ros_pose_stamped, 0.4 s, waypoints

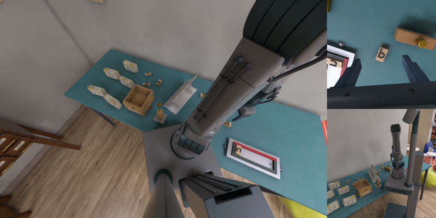R 158 -297 187, 0 -1 -100, 98 -18 0, 76. Base. Head -12 63. Camera -15 137 746, 44 -9 -89, -21 -98 0
pose: {position: {x: 0.1579, y: -0.2975, z: 0.1874}, orientation: {x: 0.768, y: 0.641, z: -0.003, w: 0.002}}
gripper: {position: 0.0758}
base: {forward: 0.0000, left: 0.0000, turn_left: 0.000}
head: {pan: -0.211, tilt: 1.101}

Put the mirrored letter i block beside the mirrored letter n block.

pose: {position: {x: 0.2990, y: -0.2484, z: 0.1880}, orientation: {x: 0.632, y: 0.775, z: 0.001, w: -0.002}}
base: {forward: 0.0001, left: 0.0000, turn_left: 0.000}
head: {pan: -0.209, tilt: 1.098}
